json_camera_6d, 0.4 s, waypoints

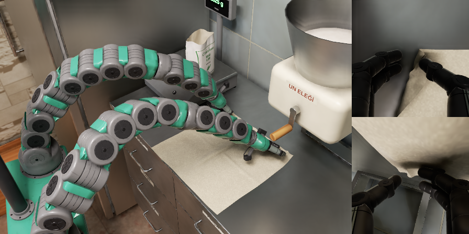R 386 128 1385, 80 35 49, -40 -30 86, 24, tips 0 -21 146, 12 19 145, -12 20 146. L 215 -31 1581, 47 40 79, 57 54 -62, 24, tips 0 21 145, 12 -20 147, -12 -20 146. Camera 1966, -6 -75 -66
{"right": {"position": [0.386, 0.128, 1.385], "rotation": [-0.455, 0.885, 0.099, -0.400, -0.303, 0.865], "gripper": 0.024, "thumb": [0.000, -0.021, 0.146], "index": [0.012, 0.019, 0.145], "middle": [-0.012, 0.020, 0.146]}, "left": {"position": [0.215, -0.031, 1.581], "rotation": [0.667, -0.745, -0.027, 0.575, 0.537, -0.617], "gripper": 0.024, "thumb": [0.000, 0.021, 0.145], "index": [0.012, -0.020, 0.147], "middle": [-0.012, -0.020, 0.146]}}

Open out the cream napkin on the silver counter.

{"right": {"position": [0.381, 0.126, 1.377], "rotation": [-0.460, 0.882, 0.102, -0.394, -0.306, 0.867], "gripper": 0.028, "thumb": [0.000, -0.021, 0.145], "index": [0.012, 0.028, 0.149], "middle": [-0.012, 0.020, 0.146]}, "left": {"position": [0.208, -0.035, 1.573], "rotation": [0.671, -0.741, -0.021, 0.575, 0.538, -0.617], "gripper": 0.024, "thumb": [0.000, 0.021, 0.145], "index": [0.012, -0.020, 0.146], "middle": [-0.012, -0.020, 0.146]}}
